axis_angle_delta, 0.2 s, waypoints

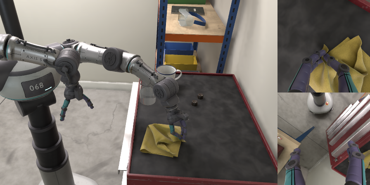R 324 32 1090, 0 0 -100, 0 100 0, 83, tips 0 -50 96, 8 49 97, -8 49 97. L 548 283 991, 46 5 -89, -18 -97 -15, 0, tips 0 5 97, 8 -2 99, -8 -3 97. Camera 891 -208 1573, -62 54 -57, 65 76 1

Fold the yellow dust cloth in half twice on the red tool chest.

right position: 0.0 0.0 0.0
left position: 0.2 -0.9 -0.2; rotation: 0.00 0.00 -1.00 4.0; gripper: 0.0; thumb: 0.0 -0.7 -0.3; index: 0.0 0.7 -0.4; middle: 0.0 0.5 -0.2
